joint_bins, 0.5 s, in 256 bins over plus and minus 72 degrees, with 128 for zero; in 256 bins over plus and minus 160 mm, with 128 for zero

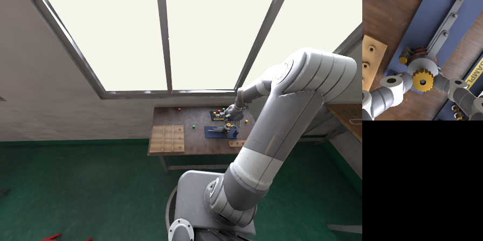R joints 24 30 10 112 -20 44 -52, 542 -132 875, 0 0 -100, 85 52 0, 26, tips 0 -25 175, 30 102 174, 0 23 177, -30 95 176. Torso joints 735. Base. Camera 14 164 1595, 59 6 -81, 10 -100 0

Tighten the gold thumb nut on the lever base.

109 127 105 128 146 127 208 19 128 128 128 128 128 128 128 128 128 128 128 128 128 128 128 128
